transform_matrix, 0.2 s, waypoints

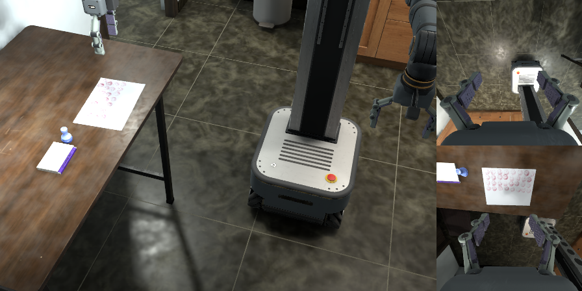R 492 -552 222, 0 0 -100, -100 -9 0, 81. L 532 216 155, 0 0 -100, 0 -100 0, 106. Camera 1421 52 939, -66 -21 -72, -30 95 0
right matrix: 0.088 -0.996 -0.004 0.492 -0.996 -0.088 -0.002 -0.552 0.002 0.004 -1.000 0.222; gripper: 0.081
left matrix: 1.000 0.000 -0.003 0.532 0.000 -1.000 0.002 0.216 -0.003 -0.002 -1.000 0.155; gripper: 0.106

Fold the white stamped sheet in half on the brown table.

right matrix: 0.088 -0.996 -0.003 0.492 -0.996 -0.088 -0.003 -0.551 0.003 0.003 -1.000 0.195
left matrix: 1.000 0.000 -0.001 0.532 0.000 -1.000 0.001 0.215 -0.001 -0.001 -1.000 0.130
